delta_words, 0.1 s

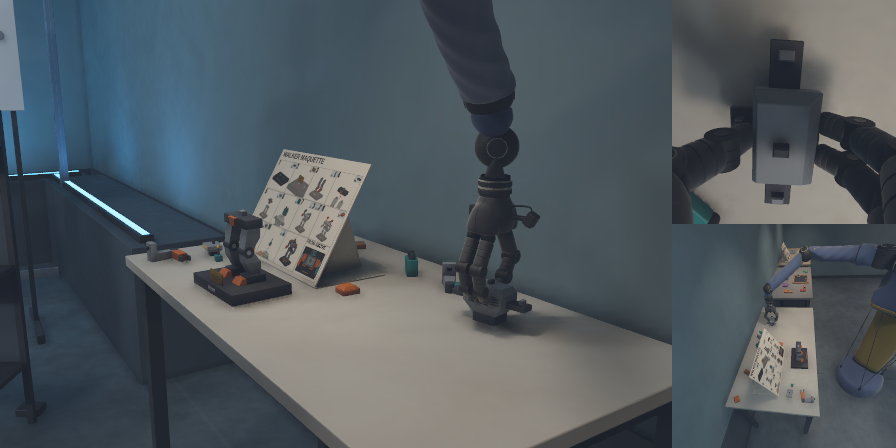R 285 369 1129, 0 100 0, -73 0 -68, 48, tips 0 -35 176, 15 35 178, -15 35 178. Base. Camera 437, 0 21 98, 100 0 0

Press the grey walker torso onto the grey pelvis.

R right 1 up 12 away 1 close 15t500526491i500478494m500479495
